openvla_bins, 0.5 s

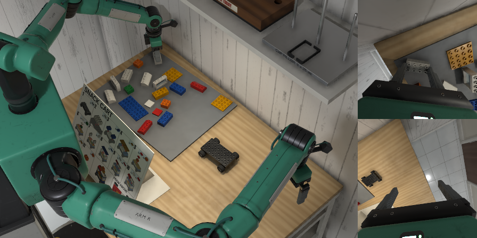R 316 186 1445, 6 63 77, 42 69 -59, 110. L -97 -287 2223, 6 63 77, 18 76 -63, 57. Base. Camera 1580, -6 -63 -78

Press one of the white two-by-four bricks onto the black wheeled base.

128 128 128 128 128 128 255 147 138 72 128 120 118 109 128 128 128
